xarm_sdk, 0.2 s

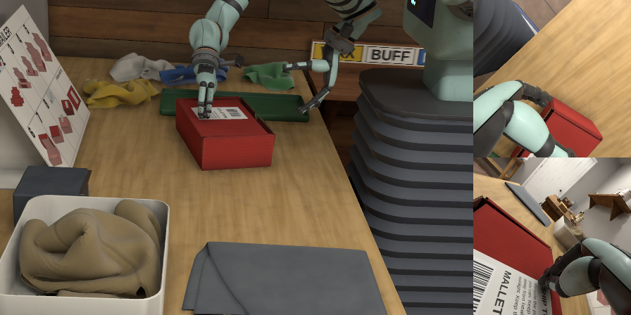R 515 -17 86, 3 31 -95, 10 95 31, 0, tips 11 42 102, 17 35 103, 4 41 104. L 339 83 188, 90 10 -42, 42 5 91, 81, tips 13 11 103, 18 -89 104, 3 -90 106. Base. Camera 569 1490 645, -8 -91 -40, -100 5 7
right.set_servo_cartesian([515.4, -16.6, 86.1, 162.1, -0.1, 174.0])
right.set_gripper_position(0)
right.move_thumb(11.1, 41.9, 101.6)
right.move_index(17.4, 35.0, 102.7)
right.move_middle(3.7, 41.4, 104.3)
left.set_servo_cartesian([339.3, 83.0, 187.6, 115.1, 0.0, 96.3])
left.set_gripper_position(850)
left.move_thumb(12.7, 10.6, 103.1)
left.move_index(17.7, -89.0, 104.2)
left.move_middle(3.0, -89.8, 105.6)
base.move(0.0, 0.0, 0.0)

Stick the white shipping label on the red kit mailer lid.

right.set_servo_cartesian([516.3, -16.1, 92.2, 162.2, -0.3, 174.0])
right.move_thumb(14.4, 54.1, 95.6)
right.move_index(16.1, 28.7, 99.0)
right.move_middle(3.7, 34.7, 101.3)
left.set_servo_cartesian([340.5, 83.4, 187.2, 115.1, 0.0, 96.3])
left.move_thumb(12.7, 10.5, 103.5)
left.move_index(17.7, -89.1, 104.7)
left.move_middle(3.1, -90.0, 105.6)
